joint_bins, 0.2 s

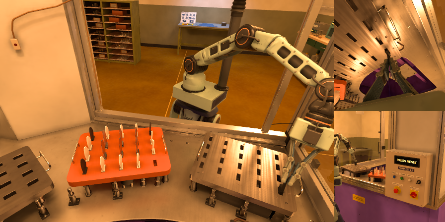R joints -73 52 -15 57 -11 62 68, 410 588 163, 41 0 -91, -1 100 0, 4. Torso joints 421. Base. Camera 946 520 637, -66 -52 -54, -63 77 3

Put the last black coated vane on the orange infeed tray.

131 117 129 127 128 137 119 0 128 128 128 128
